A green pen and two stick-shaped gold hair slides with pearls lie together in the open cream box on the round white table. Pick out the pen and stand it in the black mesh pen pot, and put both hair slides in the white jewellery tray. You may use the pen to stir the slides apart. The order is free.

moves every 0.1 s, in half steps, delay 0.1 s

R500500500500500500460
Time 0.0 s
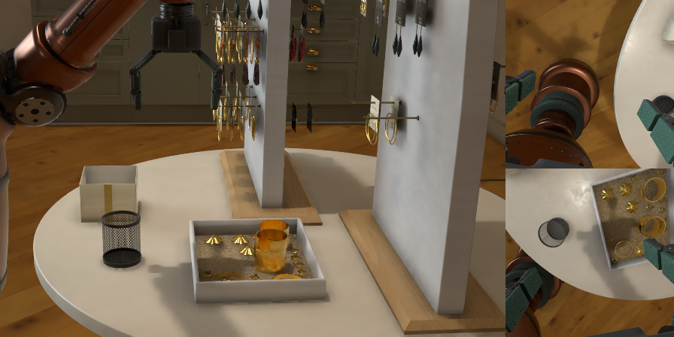C520 R463607631500600500599500512138e475513547 L357623646500600500599500512138e274593641

R491508509500496500460e518516512
R477520523500490500460e542538532
R456538546500482500460e561556565
R440554567500474500460
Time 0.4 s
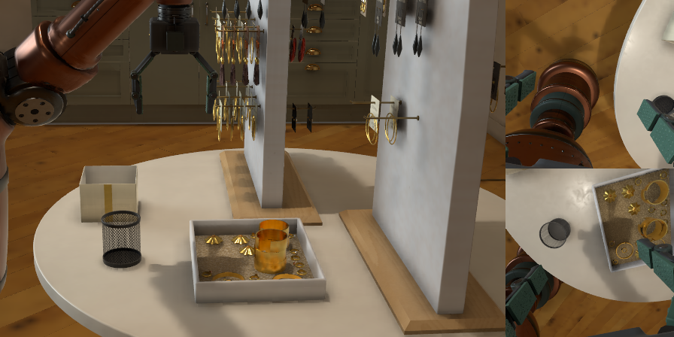C520 R461608633500600500599500515122e478515548 L357623646500600500599500512138e274593641

R428564578500470500460
R425566580501470502460
R428564578503470500460
R434560574503472500460
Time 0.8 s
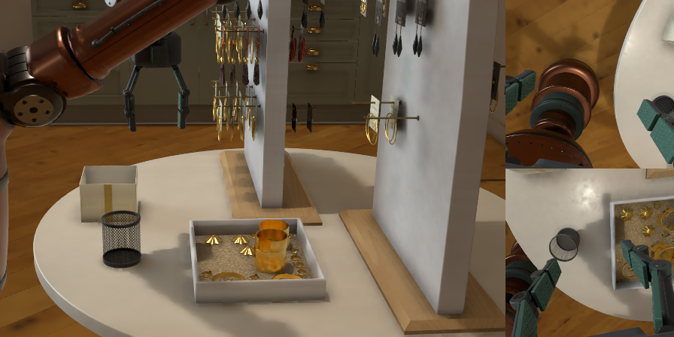C520 R450618646500600499595500530086e490530566 L357623646500600500599500512138e274593641

R438558571503474500460e545696625
R434558574501472502460e514682627
R425564580500470500461
R417570586502466499500
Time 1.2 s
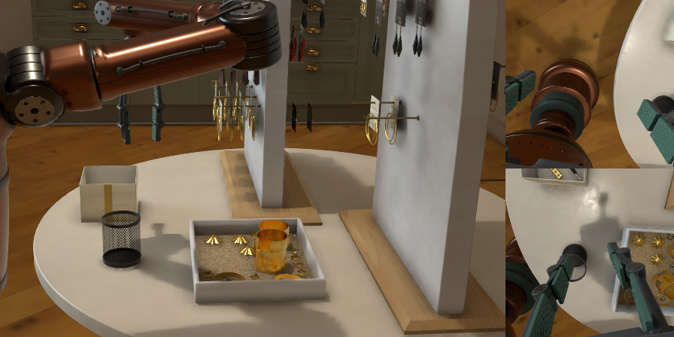C520 R440628657499600500589501545050e499561587 L357623646500600500599500512138e275593641

R414574590502464499500
R414574590502464499500
R416574589502464499500
R418574588502466499500
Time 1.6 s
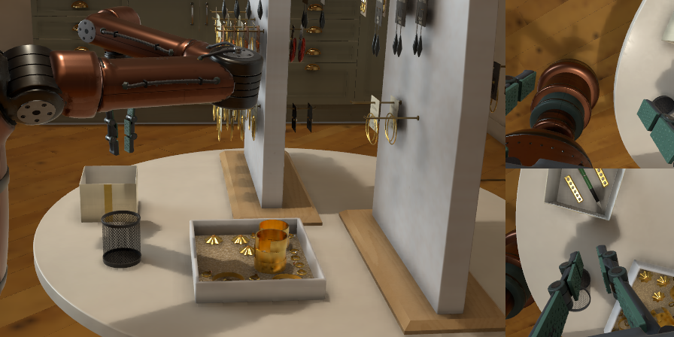C520 R427640672500600499579501562024e492585609 L357623646500600500599500512138e274593641

R421572586503466500500
R430564577503470500500
R442552561503476500500
R463534541503484500500
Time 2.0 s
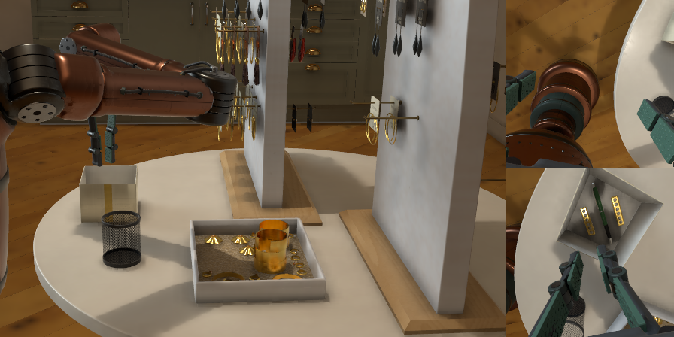C520 R414651686500600499566501575024e479598624 L357623646500600500599500512138e275593641

R481518521503490500500
hold
R498502501
hold
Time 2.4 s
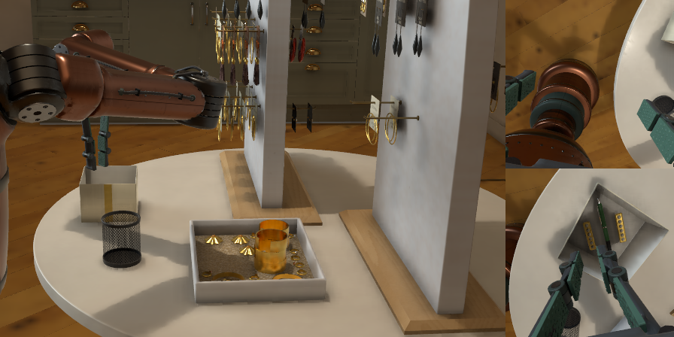C520 R410655690500600500562500579024e474601628 L357623646500600500599500512138e275593641

hold
R502518499
R502538499
R499566498
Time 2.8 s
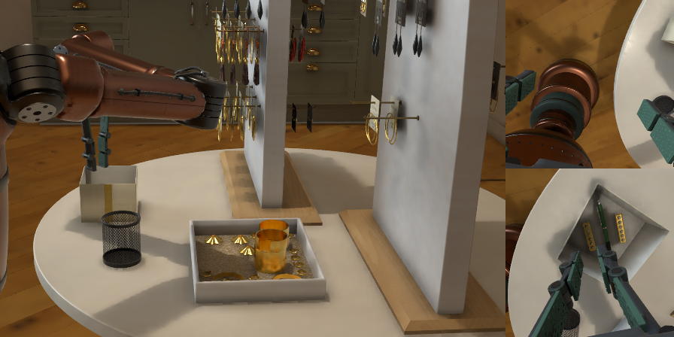C520 R410656690500600500561500579024e474601628 L357623646500600500599500512138e274593641

R499586498
R499600498
R499602498
R500592497
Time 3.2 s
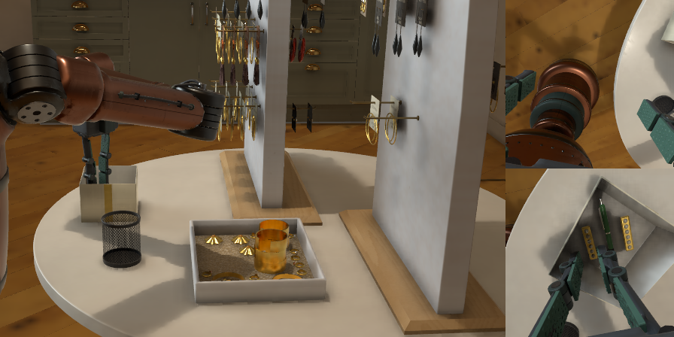C520 R410670690500600500562500579024e473607626 L357623646500600500599500512138e274593641

R500578500
R500558500
R500540500
R499522498
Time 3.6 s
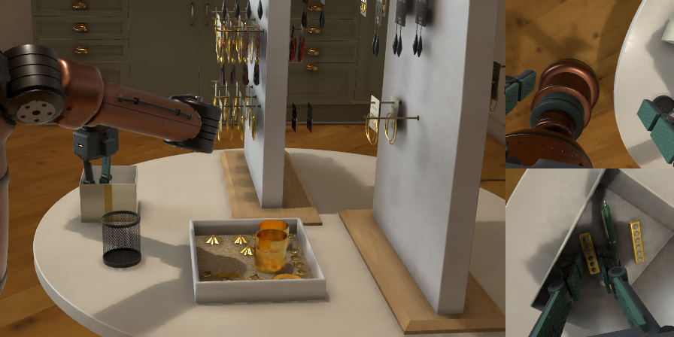C520 R410682690500600500562500579024e472613625 L357623646500600500599500512138e274593641

R499510498
hold
R500500500500502500476
hold
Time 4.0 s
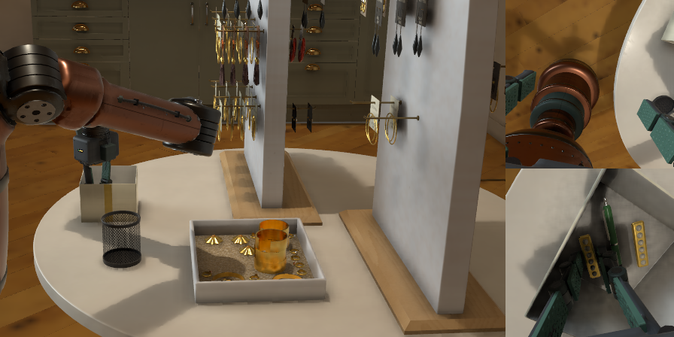C520 R410684690500600500562500579024e471615624 L357623646500600500599500512138e274593641

hold
hold
hold
hold
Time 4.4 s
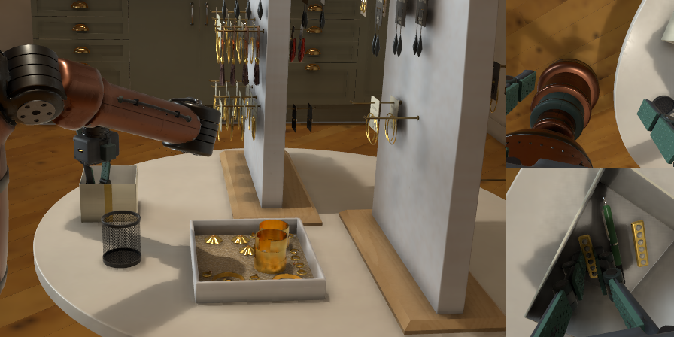C520 R410684690500600500562500578015e471615624 L357623646500600500599500512138e274593641

hold
hold
R500478500
R500452500
R500416500
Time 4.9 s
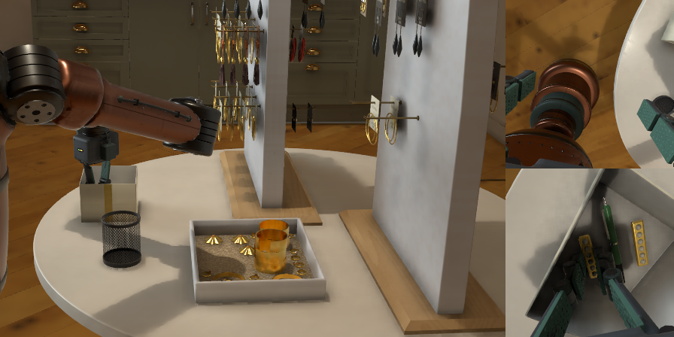C520 R410683690500600500562500578015e471615624 L357623646500600500599500512138e274593641

R499390498
R502372499
R507368493
R529384475
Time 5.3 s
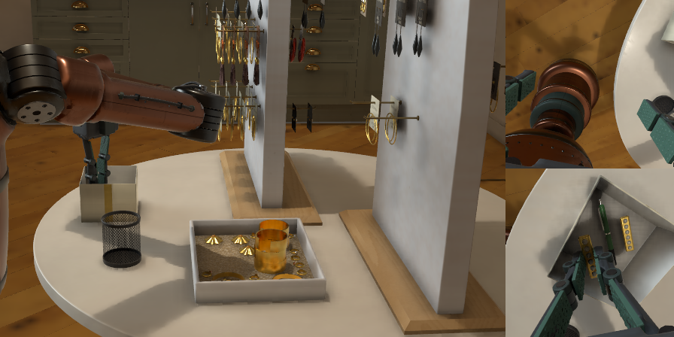C520 R410666690500600501562500578015e473608626 L357623646500600500599500512138e274593641

R555410453
R582448432
R600480419
R607500412e587438391
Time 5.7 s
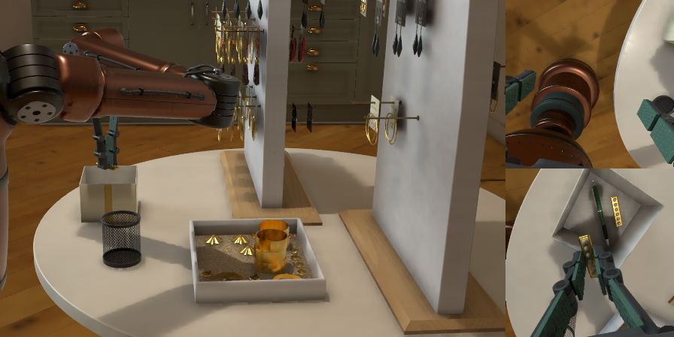C520 R419652682500600501562499578015e481598621 L357623646500600500599500512138e274593641

R608508411
R608508411
R607508412
R607508412
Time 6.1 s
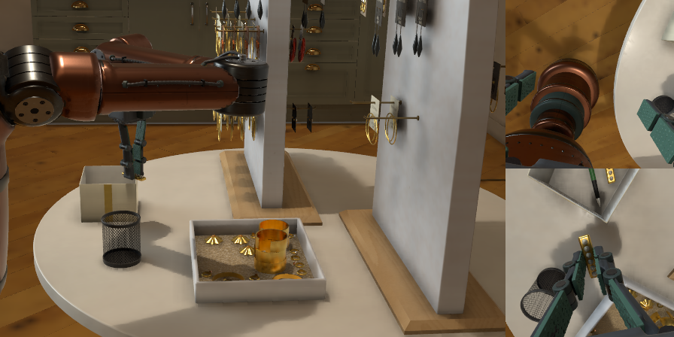C520 R437653668500600500562500578015e495588603 L357623646500600500599500512138e274593641

R606508410499498498500
R606506410
R606506410
R607506412
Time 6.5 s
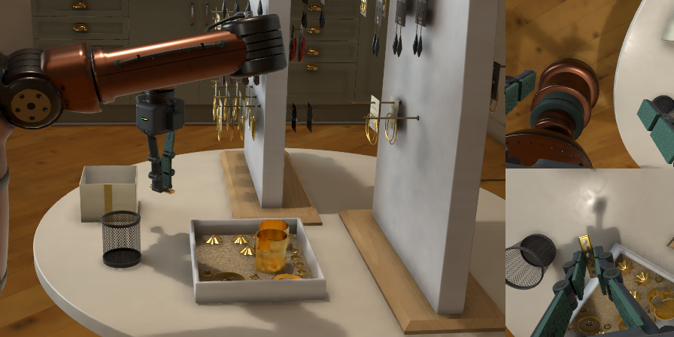C520 R455655654500600500562500579015e501565583 L357623646500600500599500512138e274593641

R607506412e434318451
R607506412
R608506411
R605506413500500500500
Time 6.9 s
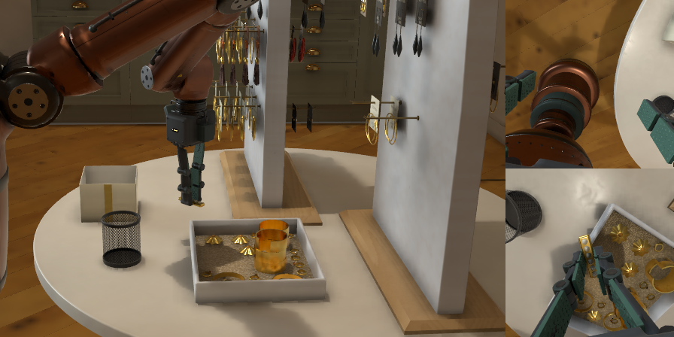C520 R472656640500600500561500579015e492534574 L356623646500600500599500512138e274593641

R600506419
R583504434
R563504448
R537502469
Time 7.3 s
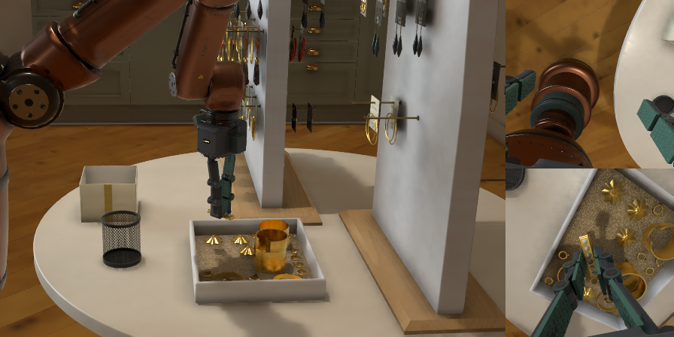C520 R488657627499600501561500579015e485523569 L357623646500600500599500512138e274593641

R518500484
hold
hold
hold
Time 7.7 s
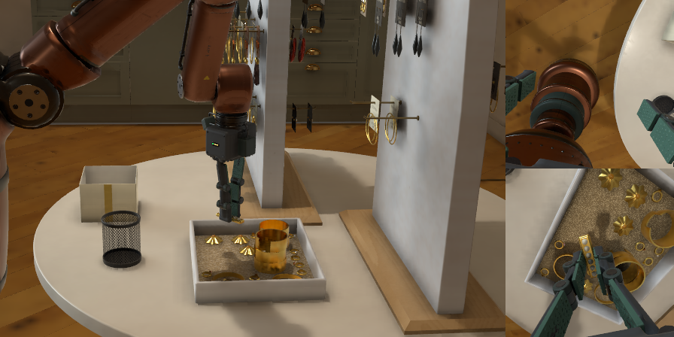C520 R491658624500600500561500579015e484521568 L357623646500600500599500512138e274593641

R499522498
R499546498
R499576498
R502596499
R502602499500502500500
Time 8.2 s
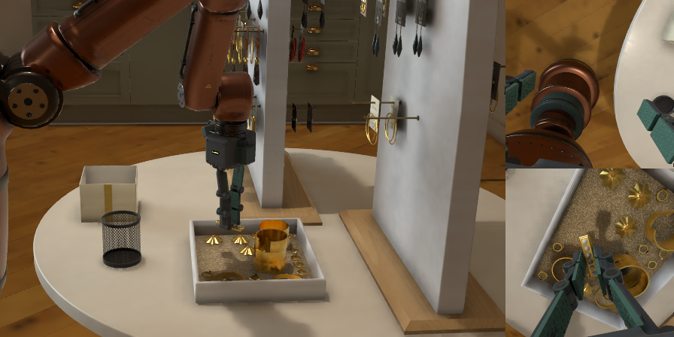C520 R491664624500600500561500579015e487525571 L357623646500600500599500512138e274593641

R502598496
R500576497
R500554497
R500530500
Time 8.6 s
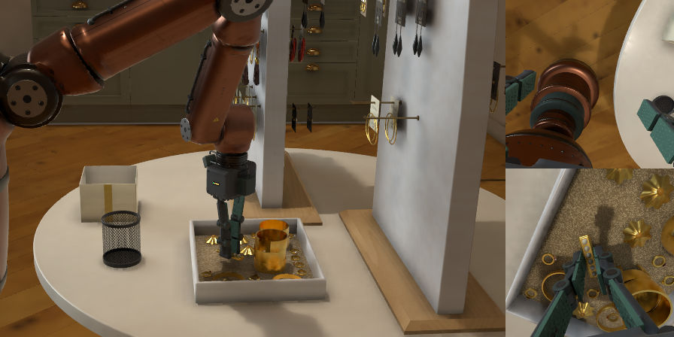C520 R491680624500600499562501579015e494539574 L357623646500600500599500512138e274593641

R499514498502500499514
R500504500502500499509
hold
hold
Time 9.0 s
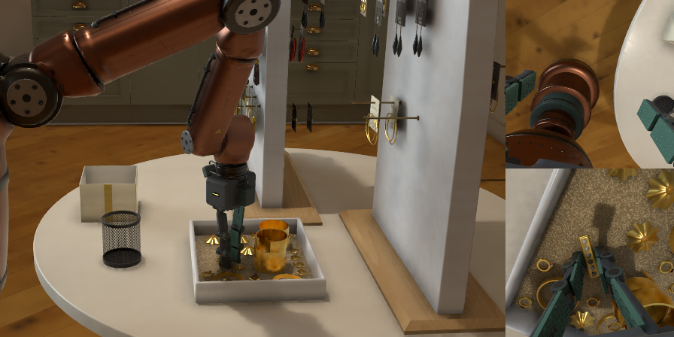C520 R491683624500600500562500579022e496542575 L357623646500600500599500512138e274593641

hold
hold
R500476500
R500450500
R498410501
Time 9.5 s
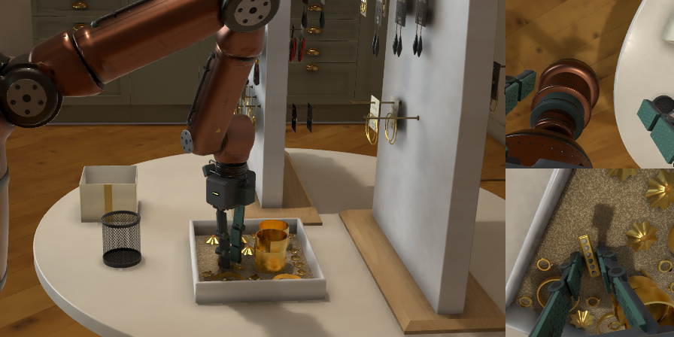C520 R492682624500600500562500578024e495542575 L357623646500600500599500512138e274593641

R495382503
R483370517
R467376536
R442408563
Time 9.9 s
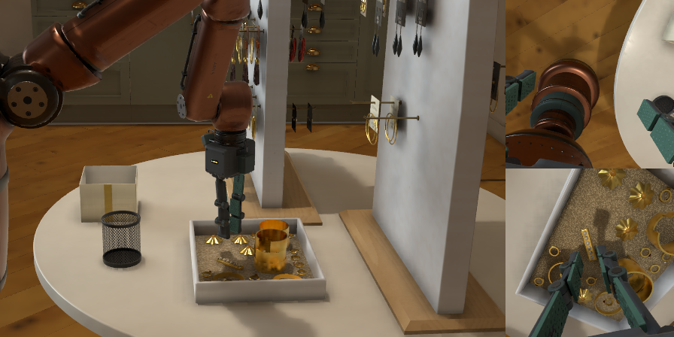C520 R490664625501600501562499578024e488527572 L357623646500600500599500512138e274593641

R421442586
R408472602
R403490608
R402498611
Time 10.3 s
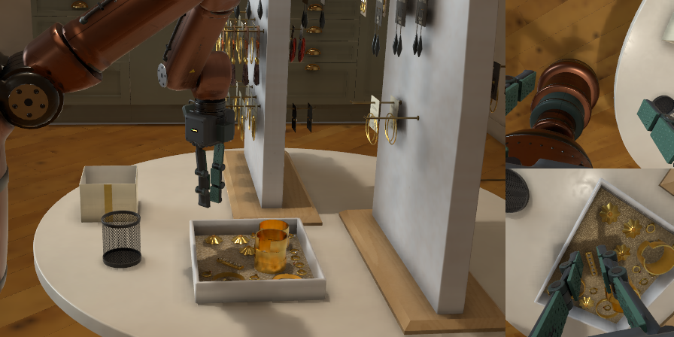C520 R478654639501600500562500579024e487527571 L357623646500600500599500512138e274593641

R402500611
R407502610
R408502609
R406502609
